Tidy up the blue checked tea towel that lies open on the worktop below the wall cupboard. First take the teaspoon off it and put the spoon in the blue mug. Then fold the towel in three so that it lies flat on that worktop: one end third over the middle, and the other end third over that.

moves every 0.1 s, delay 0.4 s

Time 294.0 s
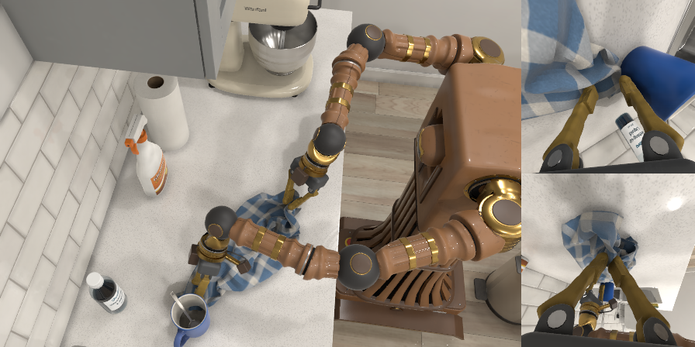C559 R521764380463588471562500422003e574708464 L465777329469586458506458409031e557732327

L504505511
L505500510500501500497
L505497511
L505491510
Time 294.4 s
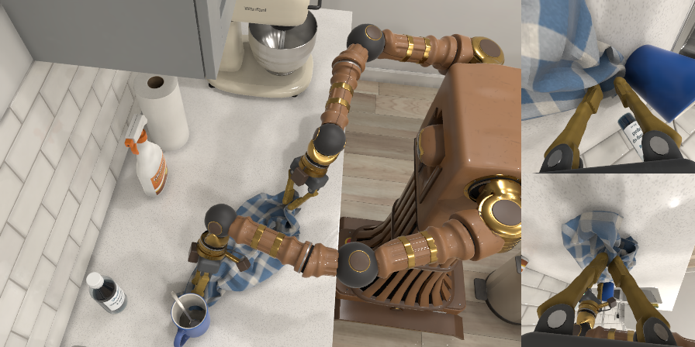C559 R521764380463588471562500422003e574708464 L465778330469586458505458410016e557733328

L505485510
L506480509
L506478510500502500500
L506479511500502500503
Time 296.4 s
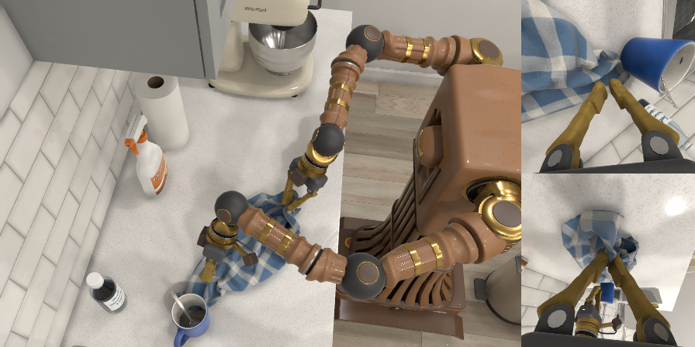C559 R521765380463588471562500422003e574708464 L472768334470588463473455415006e559728321

L511500494497512495500
L511501494498512495500
L510501494498511496500
L509501495498510497500
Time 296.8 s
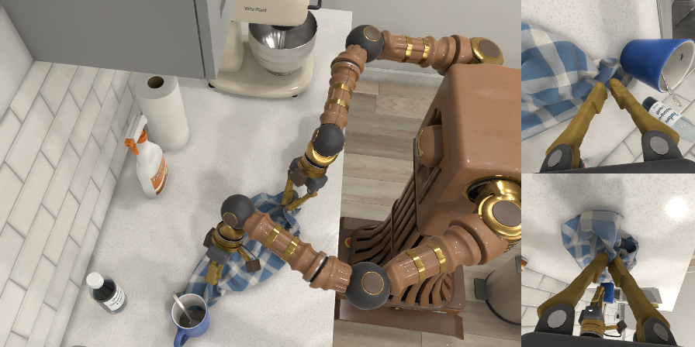C559 R521765380463588471562500422003e574708464 L475768333470589465459454421006e561729316

L508501496498508497500
L507501497
L505500499499503499500
hold
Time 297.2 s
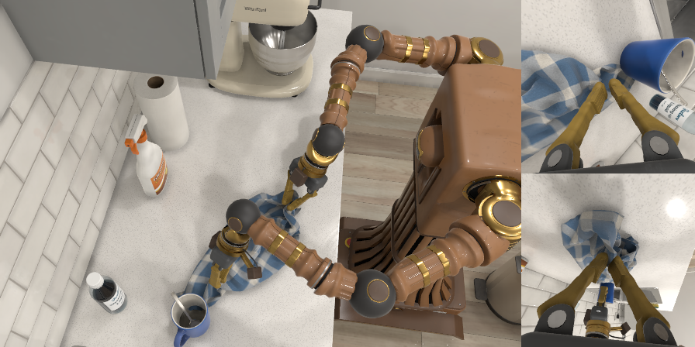C559 R521765380463588471562500422003e574709464 L478768331470589466446455429006e563729312

hold
hold
L501501498501500500500
L498502496502499501500
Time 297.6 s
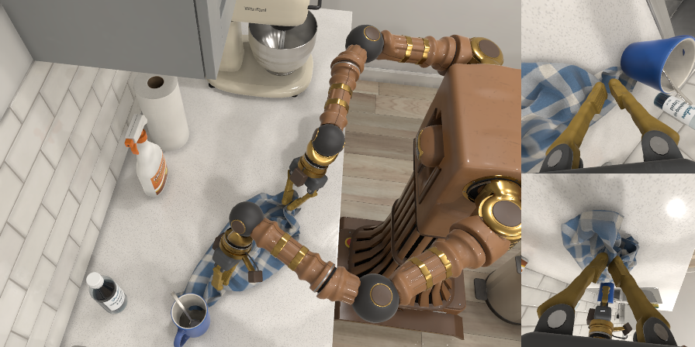C559 R521765380463588471562500422003e574709464 L479769330470589466441455433006e564729310

L495505493504499503500
L494507490504498504500
L493508489505498504500
L493509489505498504500
L493510490505499504500
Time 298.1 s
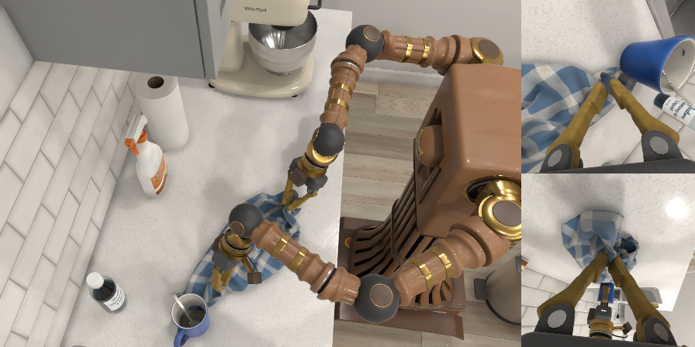C559 R521765380463588471562500422003e574709464 L478769329469589467442455433005e564729309

L494511491504499504500
L496513491
L498513492
L499512494501500501500
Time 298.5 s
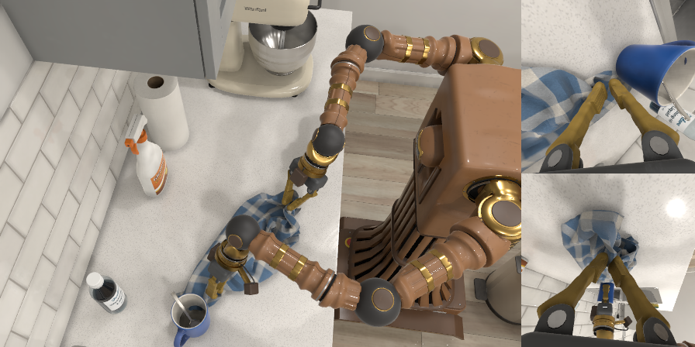C559 R521765380463588471562500422003e574708464 L475772326466590471445456429006e565730308

L500509496
L501507498
L502506499
L503506500
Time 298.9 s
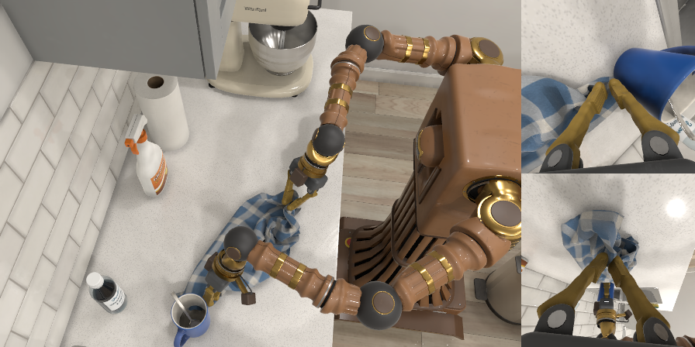C559 R521765380463588471562500422003e574709464 L473777323464589473447457427006e565732307

L503506500
L503508499
L503510498500500500504
L502511498
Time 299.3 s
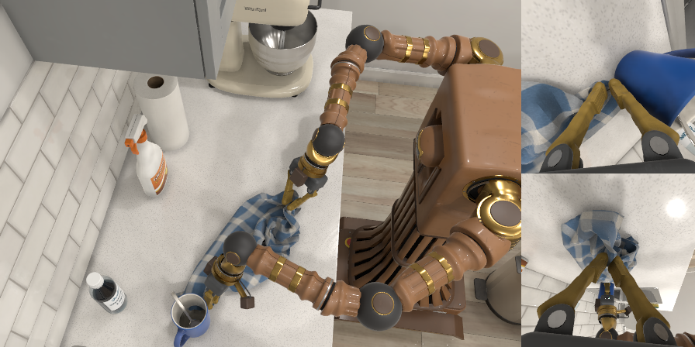C559 R521765380463588471562500422003e574709464 L472779322464589474447457427005e566733307

L502513498500500499511
L502514497
L502517498500500498515
L502518497
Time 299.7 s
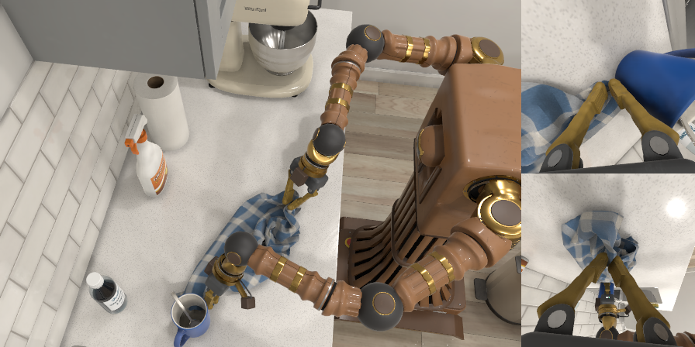C559 R521764380463588471562500422003e574708464 L472779322463589474447456427006e566733306

L502519498500500498518
L501520497
L500520496500500498522
L499520495
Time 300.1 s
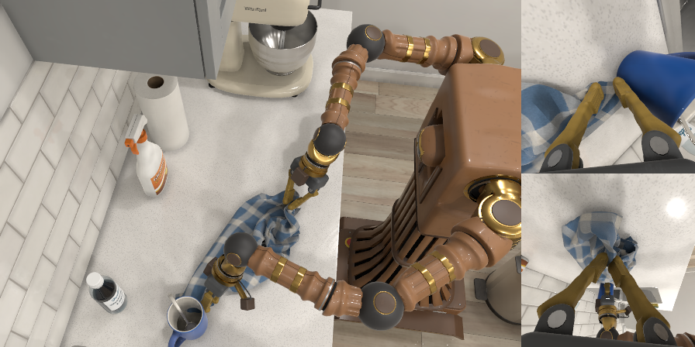C559 R521764380463588471562500422003e574709464 L472778321462589473448456427021e566733306

L498519494
L498520493
L498519492501500498500
L498519492
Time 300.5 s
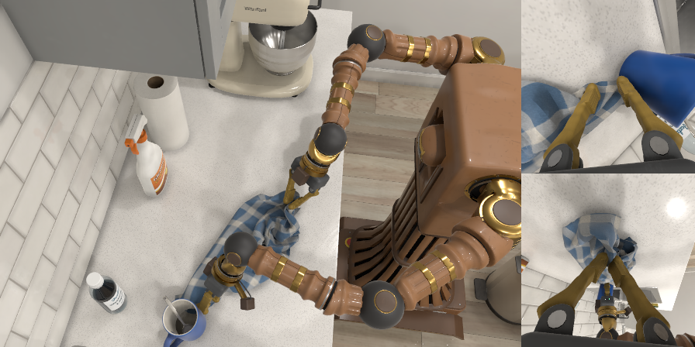C559 R522764380462588471562500422003e574709464 L472777321462588473448455427031e566732307

hold
hold
hold
hold
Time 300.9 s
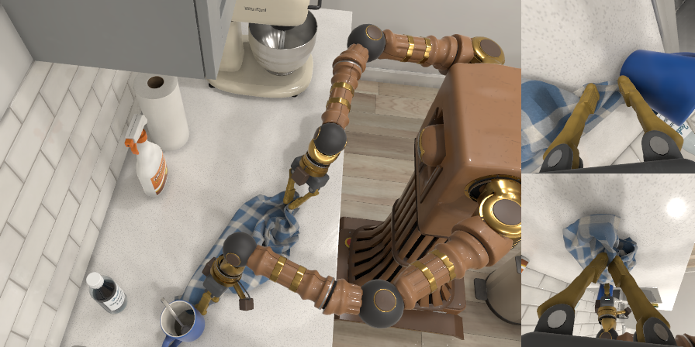C559 R521764380462588471562500422003e574709464 L471777321462589473448456427033e565732307

L501520495
hold
hold
hold
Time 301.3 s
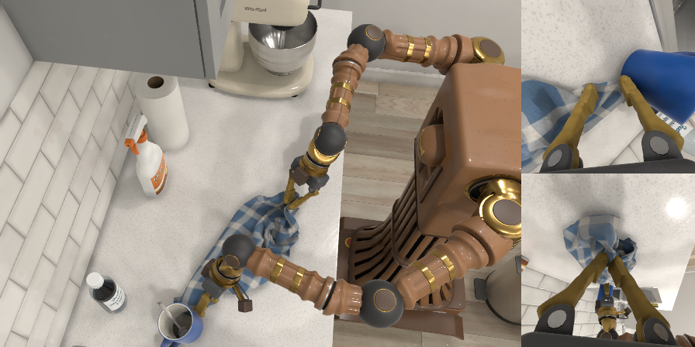C559 R521764380462588471562500422003e574709464 L470777320462589474448456427036e565732307

hold
hold
hold
hold
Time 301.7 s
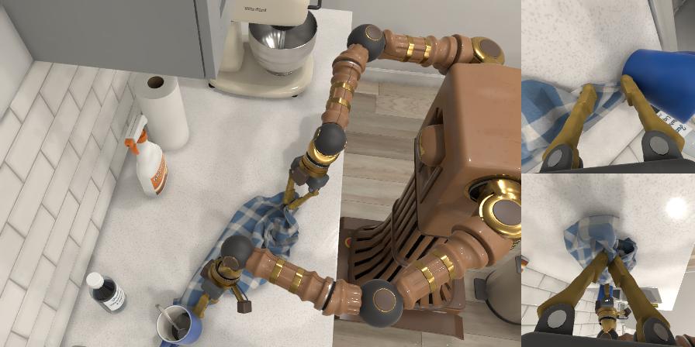C559 R521764380462588471562500422003e574709464 L470777320462589474447457427041e565732307

hold
hold
hold
hold
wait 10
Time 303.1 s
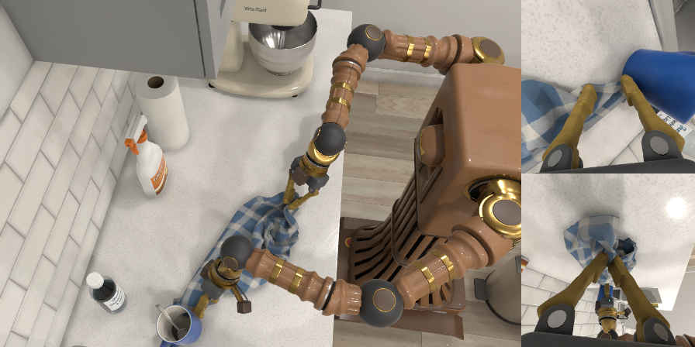C559 R521764380462588471562500422003e574709464 L470777320462589475447457427041e565732307

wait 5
L502520496499500499511
L501520496499500499516
L501520495
L501520495499500498516
hold
L500520495
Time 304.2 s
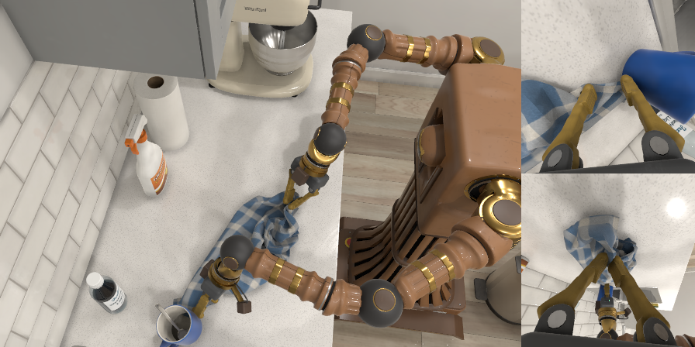C559 R521764380462588471562500422003e574709464 L470777319462589475447457427042e565732307

L500519494
L500519493
L499518493
L499518492
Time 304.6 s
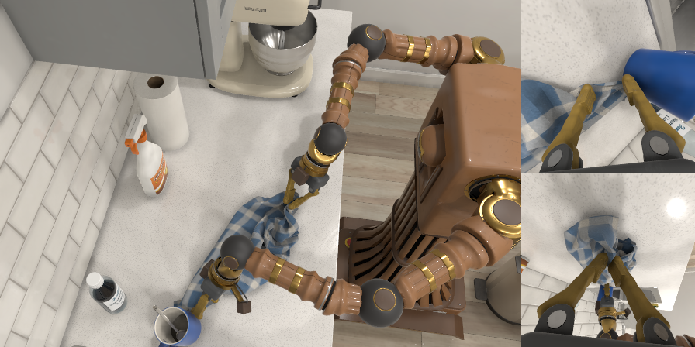C559 R521764380462588471562500422003e574709464 L470777319462589474447456427046e565732307

hold
hold
L501518494
hold
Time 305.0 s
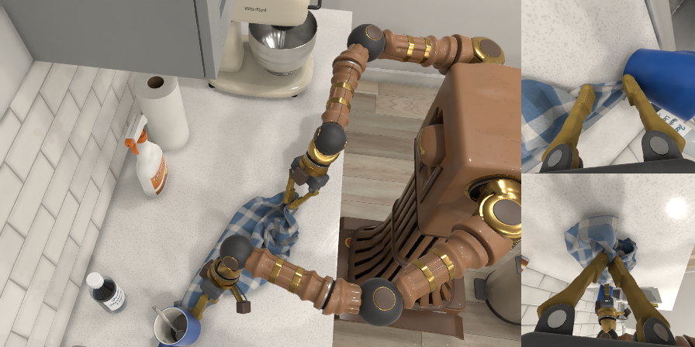C559 R521764380462588471562500422003e574709464 L470776319462589474447456428046e565731308

hold
hold
hold
hold
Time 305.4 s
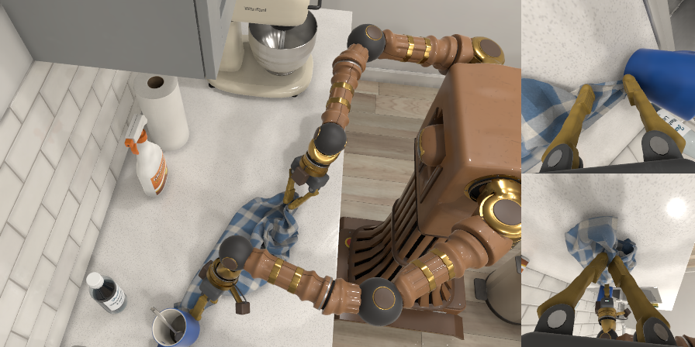C559 R521764380462588471562500422003e574709464 L469776319462589474447456428048e565731308

hold
hold
hold
hold
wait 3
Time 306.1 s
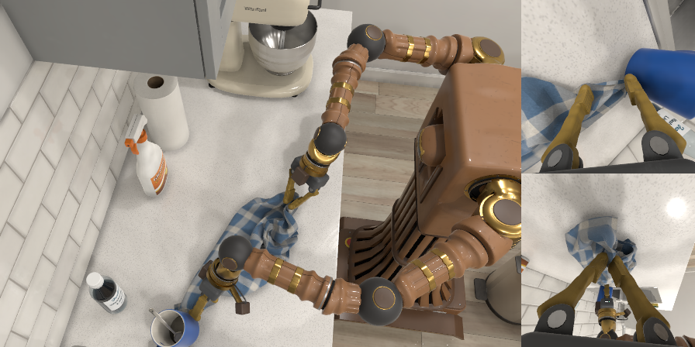C559 R521764380462588471562500422003e574709464 L469776319462589474447456427052e565731308

hold
hold
hold
hold
hold
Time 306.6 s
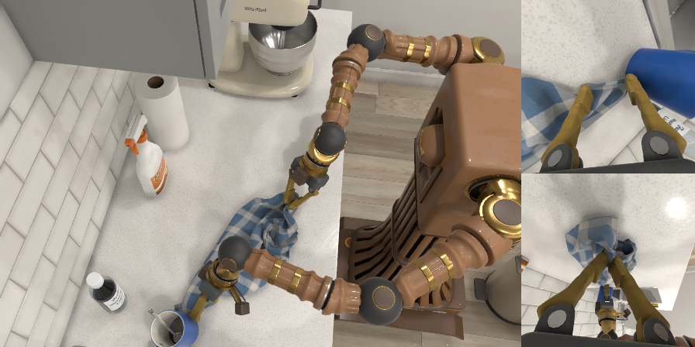C559 R521764380462588471562500422003e574709464 L469776319463589474447457427054e565731308

hold
hold
hold
hold
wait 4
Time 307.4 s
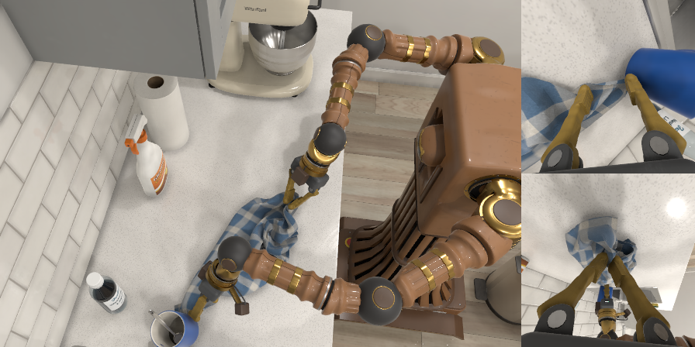C559 R521764380462588471562500422003e574709464 L469776319463589475447457427054e565731308

hold
L503520497499499499496
L504520499499499499488
L505519501
L505516500498500500493
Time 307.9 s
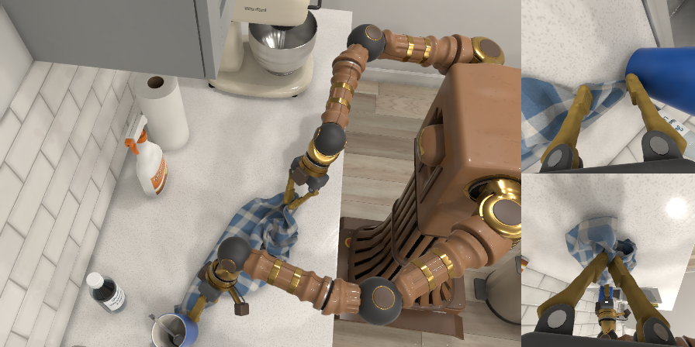C559 R521764380462588471562500422003e574709464 L469776318463589475447457427056e565731308

L506517501
L505515501498500501494
L506515502499500500500
L505513501499500500493
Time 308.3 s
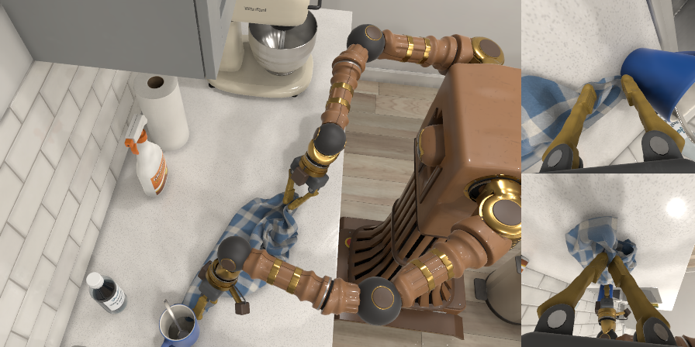C559 R521764380463588471562500422003e574709464 L470777319464590475447458426037e565731308

L506513503
L506511503499500500493
L507511505
L508509505500500500497
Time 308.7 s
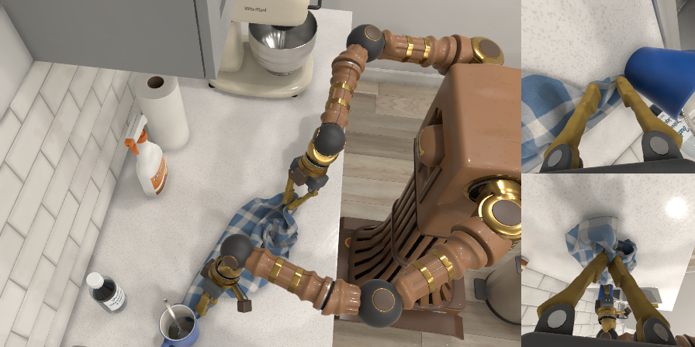C559 R521764380463588471562500422003e574709464 L471778321463589474447457427021e565732307

L510509508
L511507510
L511507512
L511507513
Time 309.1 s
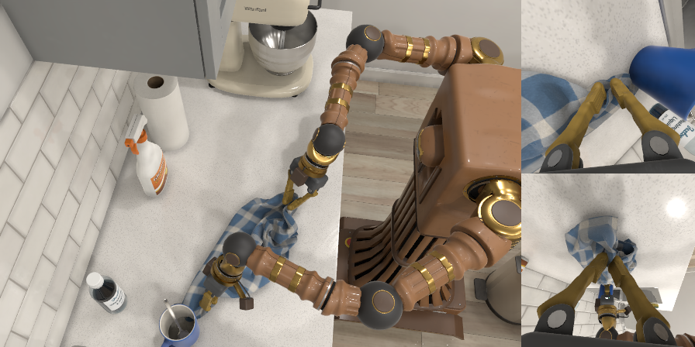C559 R521764380463588471562500422003e574709464 L472779322463589474447456427006e565732307

L512506514
L512506513e491509515
L511506513
L510505511
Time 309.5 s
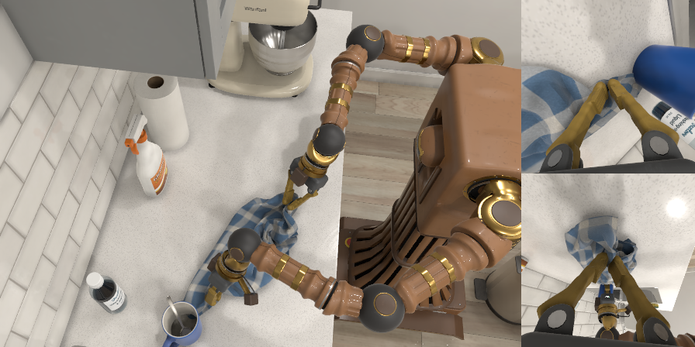C559 R521764380463588471562500422003e574708464 L474779325463589474447456427003e566732306

L509503509
L508501508
L507496506
L506491505
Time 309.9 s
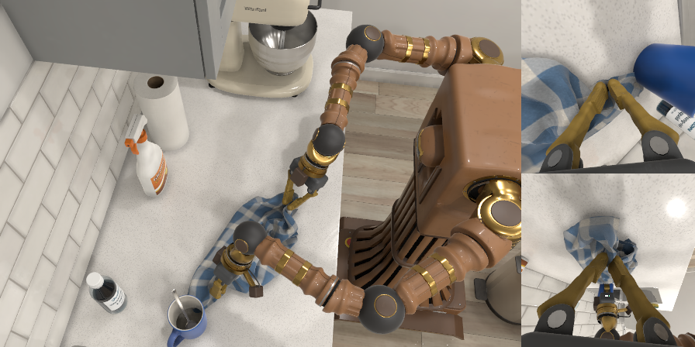C559 R521764380463588471562500422003e574708464 L477779329463589474447456427003e567733305

L505483504
L503477502
L502476500
L502480499
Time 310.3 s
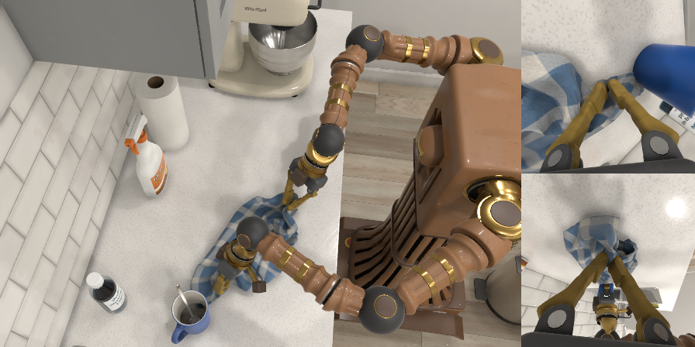C559 R521765380463588471562500422003e574709464 L479779331463589474447457427004e567733305

L502486499
hold
hold
hold
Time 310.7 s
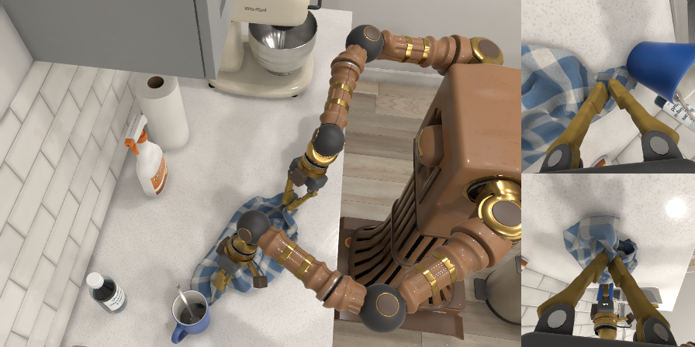C559 R521764380463588471562500422003e574708464 L479773332463589474447457427004e567730305

hold
hold
hold
hold
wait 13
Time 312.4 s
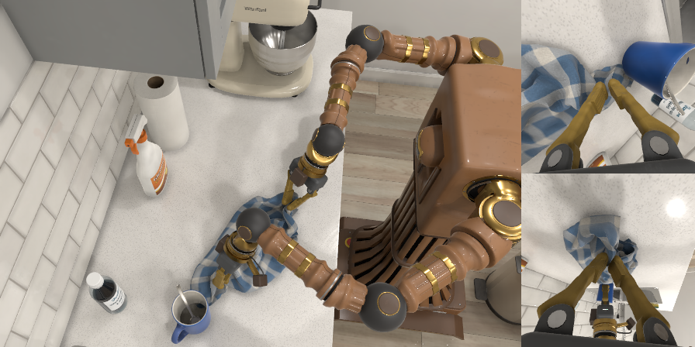C559 R521765380463588471562500422003e574708464 L479770331463589474447457427004e566728305

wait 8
L500500497
L497501494
L495503490500501500500
L493505488500502500500
L493507487500502500500
L493509487500502500500
L494512489
L496514491
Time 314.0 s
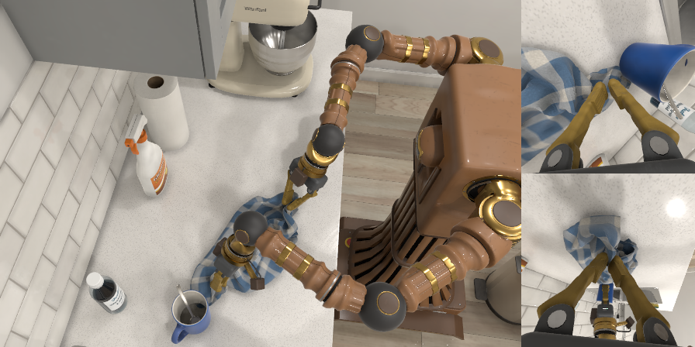C559 R521765380463588471562500422003e574708464 L477771329463589474446457428004e566728305

L498514493500501501500
L499512494
L500509496
L501507498
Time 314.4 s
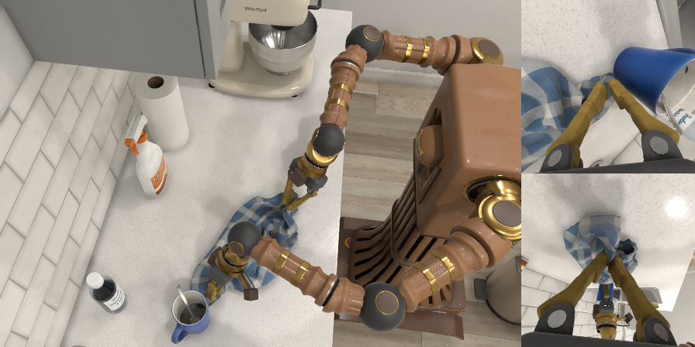C559 R521765380463588471562500422003e574708464 L474774325463590475445457429004e566729306

L502507499500500500500
L502507499
L502507500
L502509499500500500506
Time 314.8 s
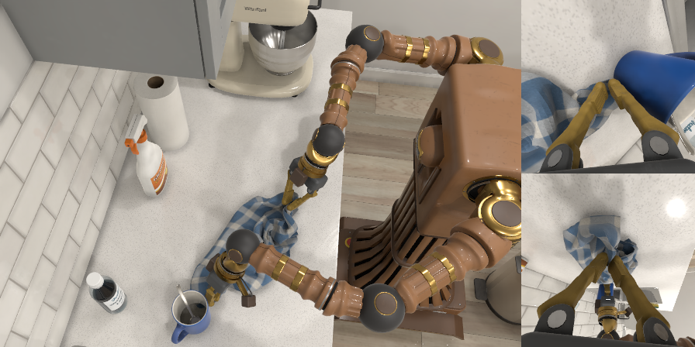C559 R521765380463588471562500422003e574708464 L473778323463589475444457429004e566731305

L502510499
L501512498500500499512
L501514499
L502517499500500498514
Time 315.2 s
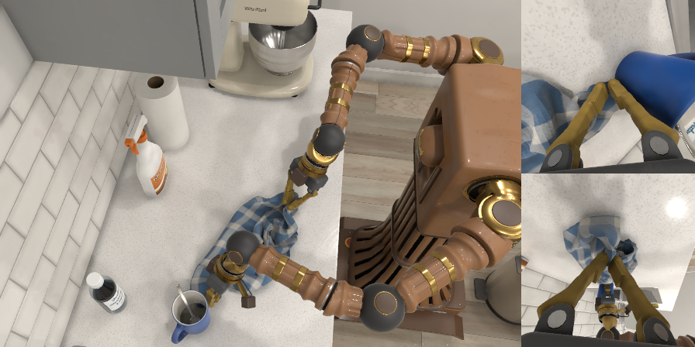C559 R521764380463588471562500422003e574708464 L473780323462589475445457429003e566731306

L501517498
L501518497500500498520
L500519496
L500520495501501498522
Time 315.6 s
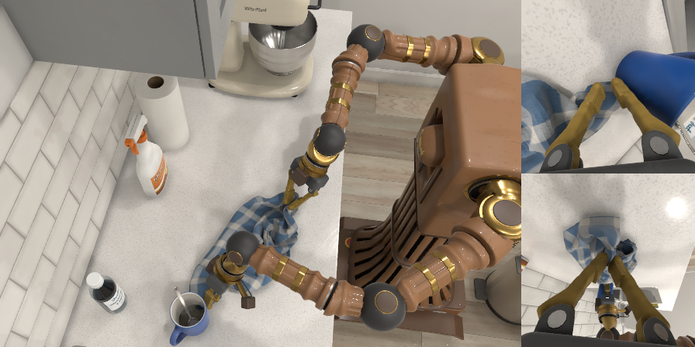C559 R521764380463588471562500422003e574708464 L472779323462589475445456429014e566731306

L499519494
L498519493
L499519494
L499519493
